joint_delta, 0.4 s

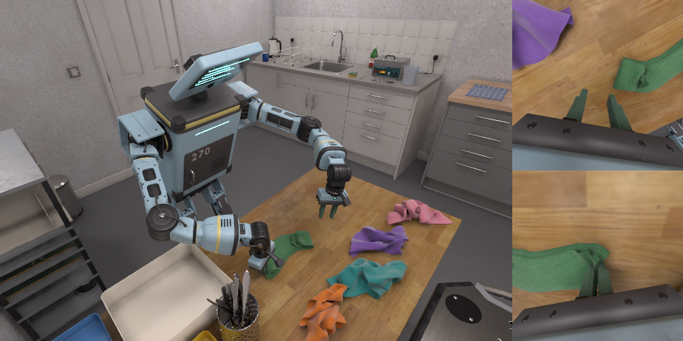R joints 83 25 -86 75 74 -73 37, 526 -121 766, -3 12 -99, 23 -96 -12, 5. L joints 95 28 -84 66 86 -83 -3, 581 198 860, -9 -11 -99, -64 -76 14, 36. Torso joints 455. Base. Camera 1008 -600 1651, -61 58 -54, 71 70 -4

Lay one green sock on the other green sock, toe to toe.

R551462461537461420594495 B500500500
